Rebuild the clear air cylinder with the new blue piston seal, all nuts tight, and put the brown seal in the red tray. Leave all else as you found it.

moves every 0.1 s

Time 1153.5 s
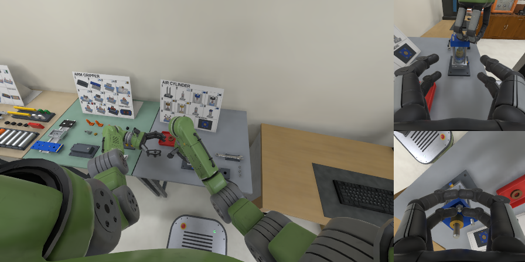C554 R487668333500600500427500569000t518493630i518505630m482512630r482488630e528630272 L454666348595526485485500401073t518544647i518456647m482457647r482544646e428614297

R496500506500549501500i500490494r500512494
R498500506500549500500t500507495i500489493m500488493
R499500505500538500500r500514493
R500500502501520500500t500508495i500488492m500487492
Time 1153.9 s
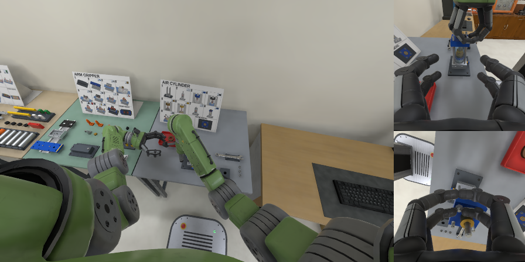C554 R486668335500600500488500599000t518494630i518505630m482511630r482487630e526630275 L453666348595526485485500401073t518544647i518456647m482457647r482544646e428614297

R500500500i500487492m500486492r500515492
Rt500508494i500487491m500485491r500516491
R500500499500499501500t500509494i500486491r500517491
Ri500485490m500484490r500518490
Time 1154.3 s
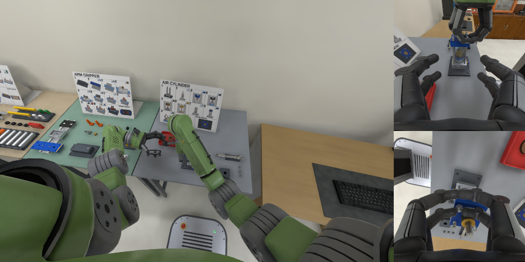C554 R486668335500600500490500599000t518494630i518504630m482511630r482487630e526631275 L453666348595526485485500401073t518544647i518456647m482457647r482544646e428614297

Rt500510493m500483489
Rt500508495i500487491m500485491r500516491
Rt500501497i500496496m500492495r500509495
Rt500493500i500507500m500501499r500500499
Rt500491501i500511501m500504500r500497500
Rm500505501
